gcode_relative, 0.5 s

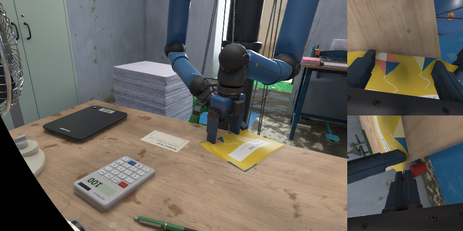R 312 122 9, 36 84 -40, -16 -37 -92, 3. L 397 85 15, -1 0 -100, -89 45 1, 93. Camera 1008 217 325, -83 -41 -39, -46 89 3

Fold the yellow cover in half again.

T1 G91 G1 X0.3 Y-0.5 Z0.1 A0.0 B0.0 C0.0 S0.0
T2 G91 G1 X2.9 Y-0.7 Z26.3 A-0.2 B0.2 C-2.3 S93.8
